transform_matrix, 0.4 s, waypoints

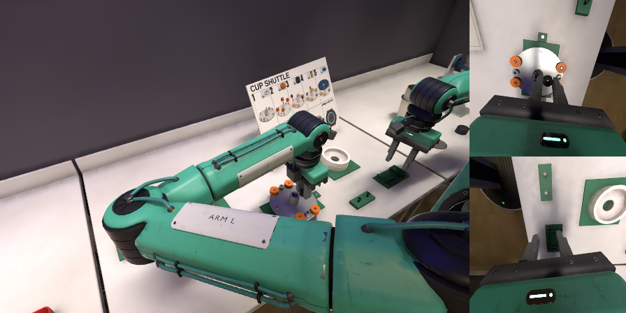R 360 -202 980, 0 0 -100, 98 17 0, 36. L 413 97 953, -1 -17 -99, -100 -1 1, 20. Base. Camera 78 487 1471, 68 -36 -64, -47 -88 0
right matrix: -0.173 0.985 0.000 0.360 0.985 0.173 -0.002 -0.202 -0.002 0.000 -1.000 0.980; gripper: 0.036
left matrix: 0.007 -1.000 -0.006 0.413 -0.985 -0.006 -0.170 0.097 0.170 0.008 -0.985 0.953; gripper: 0.020
base: 0.000 0.000 0.000

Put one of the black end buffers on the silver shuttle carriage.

right matrix: -0.173 0.985 0.000 0.360 0.985 0.173 -0.002 -0.203 -0.002 0.000 -1.000 0.980
left matrix: 0.079 -0.997 0.014 0.438 -0.981 -0.080 -0.176 0.046 0.177 0.000 -0.984 0.935; gripper: 0.014
